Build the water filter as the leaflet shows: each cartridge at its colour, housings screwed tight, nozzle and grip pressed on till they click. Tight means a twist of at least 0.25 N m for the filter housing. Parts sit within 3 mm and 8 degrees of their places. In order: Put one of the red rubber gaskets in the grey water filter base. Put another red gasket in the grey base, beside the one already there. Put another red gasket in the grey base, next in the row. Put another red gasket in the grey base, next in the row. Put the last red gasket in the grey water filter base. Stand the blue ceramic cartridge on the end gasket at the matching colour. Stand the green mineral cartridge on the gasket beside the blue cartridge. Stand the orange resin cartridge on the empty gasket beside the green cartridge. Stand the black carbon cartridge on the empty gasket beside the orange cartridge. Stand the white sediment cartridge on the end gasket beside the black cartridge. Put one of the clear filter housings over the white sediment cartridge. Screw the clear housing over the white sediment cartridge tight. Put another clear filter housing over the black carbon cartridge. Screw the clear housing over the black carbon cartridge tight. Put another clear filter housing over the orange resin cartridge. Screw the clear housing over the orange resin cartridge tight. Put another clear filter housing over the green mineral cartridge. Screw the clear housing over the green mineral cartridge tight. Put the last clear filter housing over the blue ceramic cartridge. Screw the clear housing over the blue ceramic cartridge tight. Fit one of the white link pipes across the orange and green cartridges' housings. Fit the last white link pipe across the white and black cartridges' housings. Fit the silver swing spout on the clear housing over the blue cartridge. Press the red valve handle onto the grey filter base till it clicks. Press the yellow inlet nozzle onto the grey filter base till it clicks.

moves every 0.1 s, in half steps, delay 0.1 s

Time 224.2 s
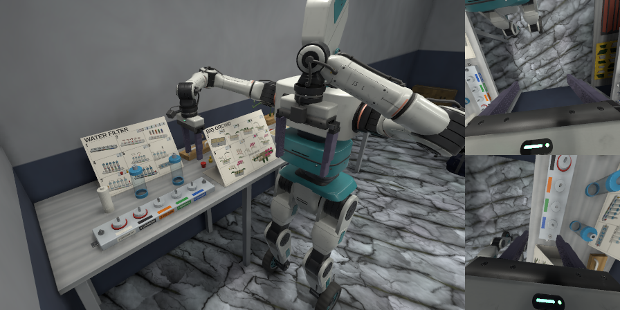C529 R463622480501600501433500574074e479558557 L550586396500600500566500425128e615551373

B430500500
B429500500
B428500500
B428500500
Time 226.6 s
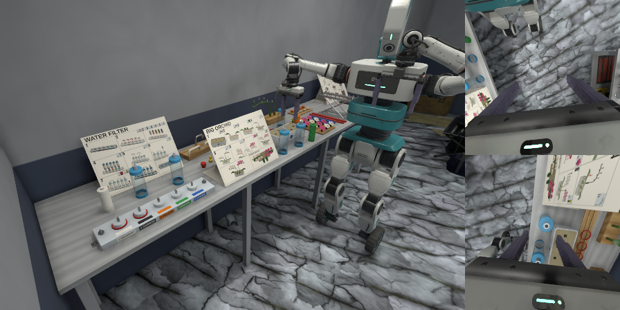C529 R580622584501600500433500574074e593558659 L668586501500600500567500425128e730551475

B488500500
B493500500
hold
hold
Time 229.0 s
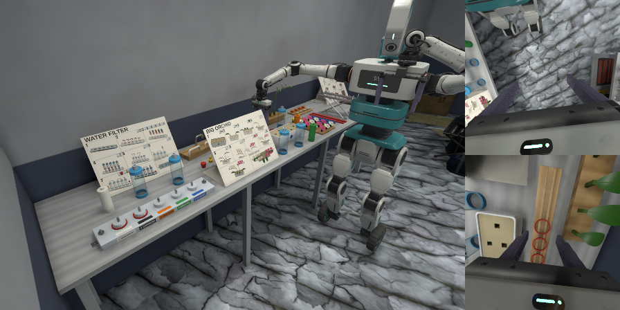C529 R545658636501600501433500574074e602573680 L671586504500600500567500425128e733551477

R500544500
R500532498
R500516498
hold
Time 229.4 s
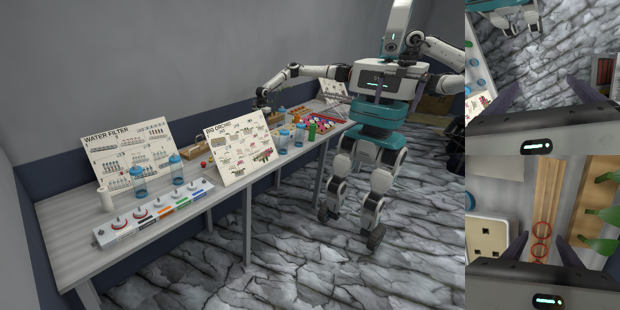C529 R545667636501600501433500574074e601575678 L671586504500600500567500425128e733551477

hold
hold
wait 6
R500512500e500512500
R498526498
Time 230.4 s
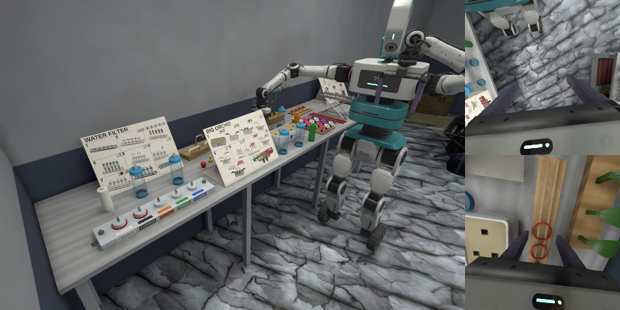C529 R545667635501600500433500574074e601576678 L671586504500600500567500425128e733552478

R498530496
R496528497
R498526498
R498520496
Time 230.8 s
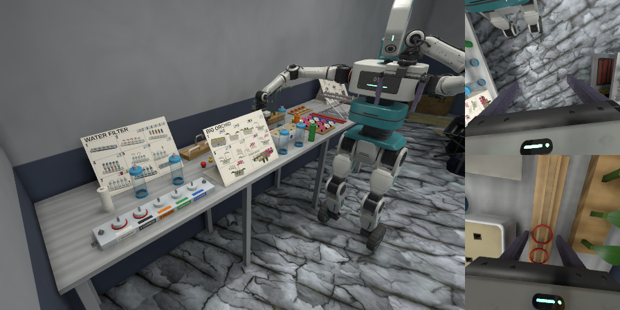C529 R544674635501600501433500574074e600578676 L671586504500600500566500425128e733552478

R498512500
R500504500
hold
hold
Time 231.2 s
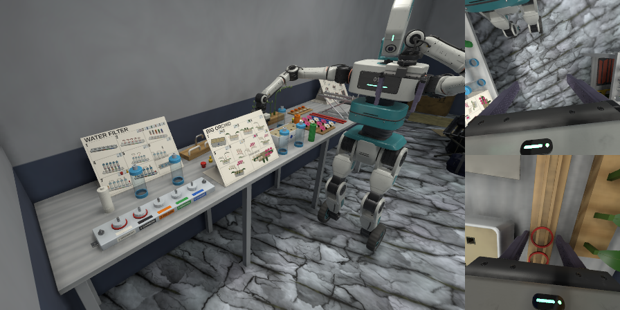C529 R544676635501600501433500574074e600578675 L671586504500600500567500425128e733552478

R500500500500500500497
hold
hold
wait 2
R500500500500500500497
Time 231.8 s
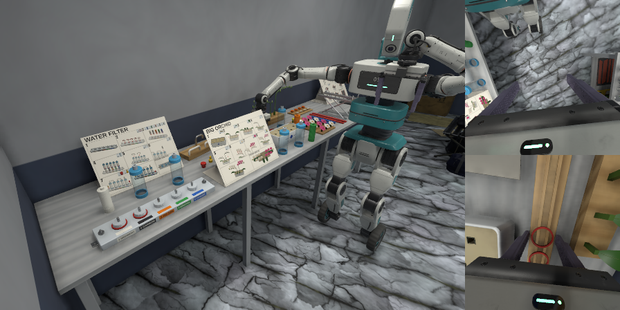C529 R544676635501600501433500574071e600578675 L671586504500600500567500425128e733552478

hold
R500500500500500500497
hold
R500500500500500500497
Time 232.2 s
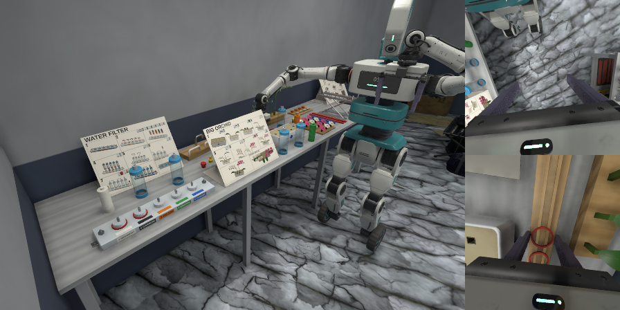C529 R544676635501600501433500574065e600578675 L671586504500600500567500425128e733552478

hold
R500500500500500500497
hold
R500500500500500500497
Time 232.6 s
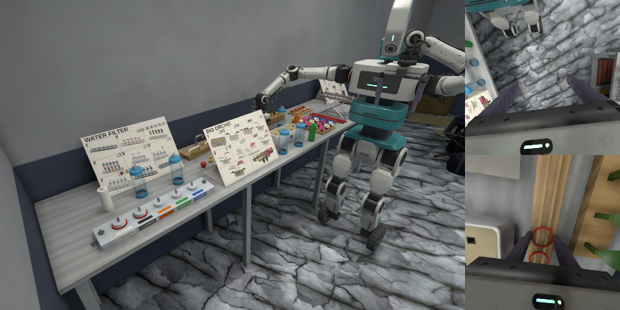C529 R544676635501600501433500574059e600578675 L671586504500600500567500425128e733552478

hold
R500500500500500500497
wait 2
R500482500
R498460500
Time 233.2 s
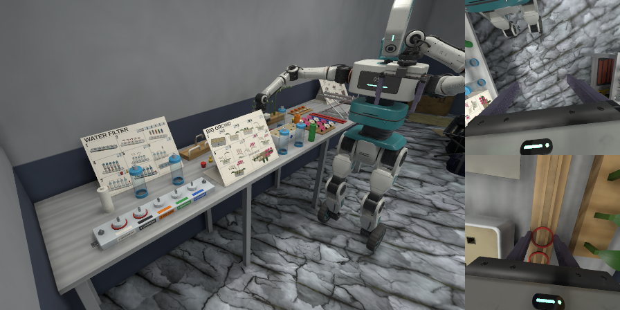C529 R544675635501600501433500574058e600578676 L671586504500600500567500425128e733552478

R498446500
R500438500500500500500
R502428500
R502420500
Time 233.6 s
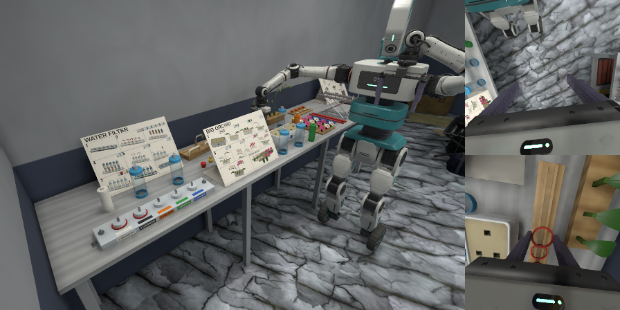C529 R544661635500600500433500574058e602575680 L671586504500600500567500425128e733552478

R502418500
R505418495
R512418486
R520422479
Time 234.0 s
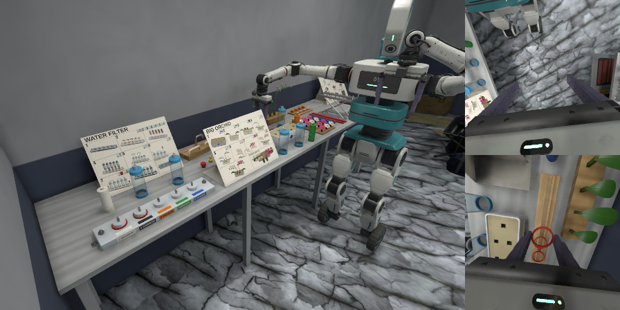C529 R545642633500600500433500574058e604572682 L671586504500600500567500425128e733552478

R528430468
R539440457e497480492
R546454446
R551466441
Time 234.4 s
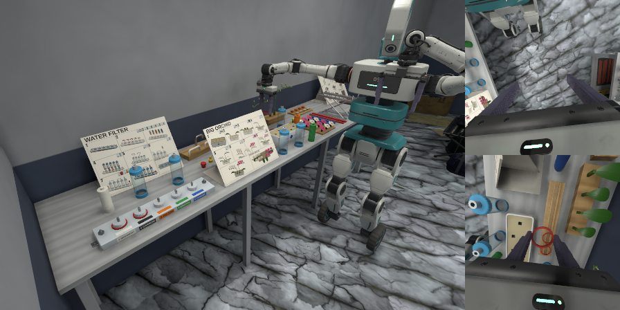C529 R553629624500600500433500574058e603569681 L671586504500600500567500425128e733552478

R555474439
R555478439
R555480437
R554484435
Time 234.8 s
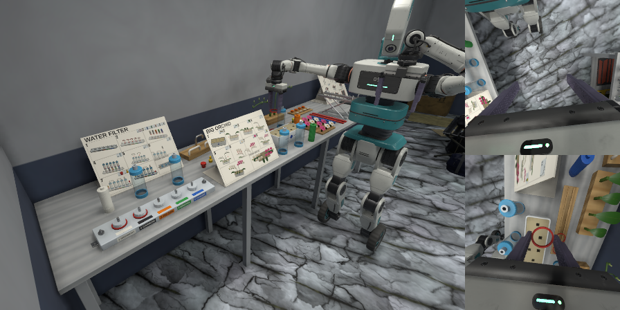C529 R565623610500600501433499574058e601566676 L671586504500600500567500425128e733552478

R554488433e486480466
R552492435e487478463
R545492442
R538492449
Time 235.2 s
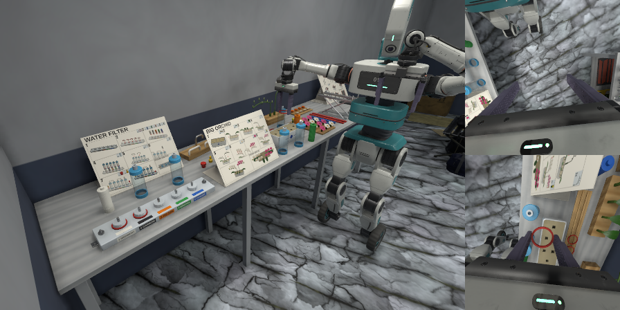C529 R577621596500600501433499574058e598562668 L671586504500600500567500425128e733552478

R533492456
R526496467
R516498482
hold
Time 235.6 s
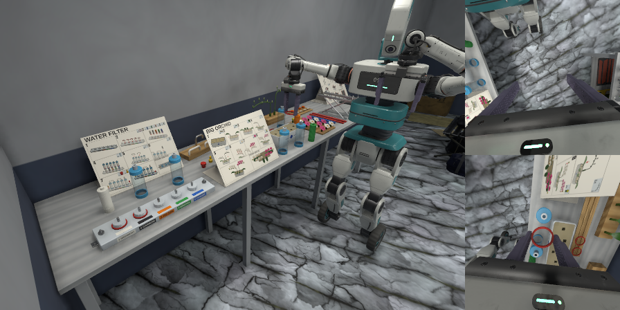C529 R582620589500600501433500574058e596560663 L671586504500600500567500425128e733552478

R500500500
hold
hold
B502500500
B507500500
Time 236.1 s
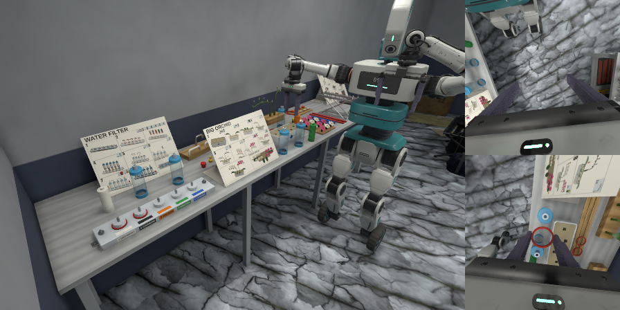C529 R582620589501600501433500574058e596560662 L671586504500600500567500425128e732552478

B514500500
B520500500
B525500500
B530500500
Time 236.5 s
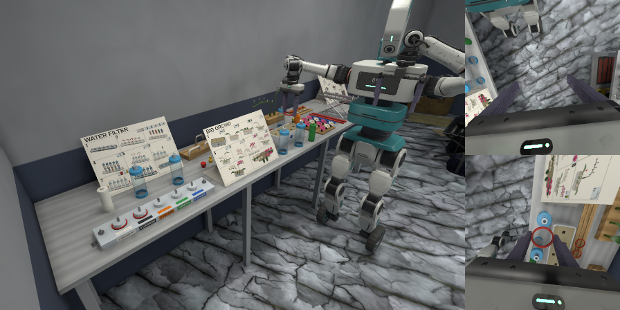C529 R577620584501600500433500574058e590560657 L666586499500600500567500425128e726552472

B535500500
B540500500
B544500500
B548500500
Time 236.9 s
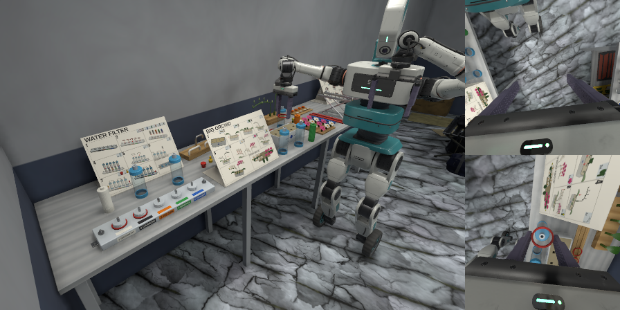C529 R565620573501600500433500574058e577560645 L654586488500600500567500425128e713552460

B553500500
B557500500
B560500500
B562500500
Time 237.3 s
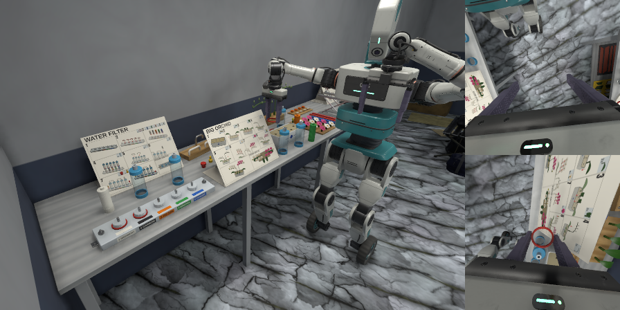C529 R547620557501600500433500574058e558560629 L635586472500600500567500425128e695552444

B565500499
B567500499
B569500500
B571500500
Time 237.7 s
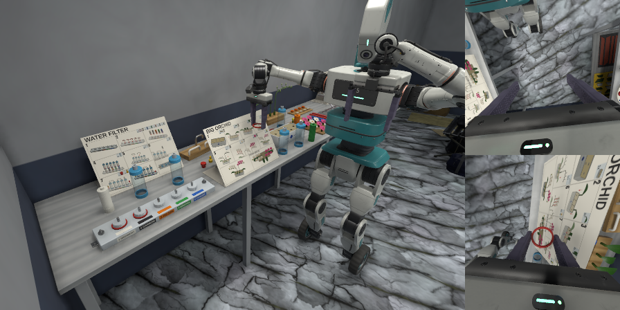C529 R525620538501600501433500574058e536560609 L613586452500600500566500425128e672552424

B572500500
B572500500
B572500500
B571500500
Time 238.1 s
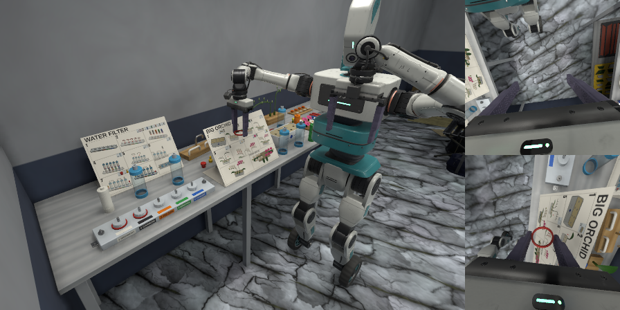C529 R501620516501600501433500574058e512560587 L589586431500600500566500425128e648552402

B570500500
B569500500
B568500500
B566500500
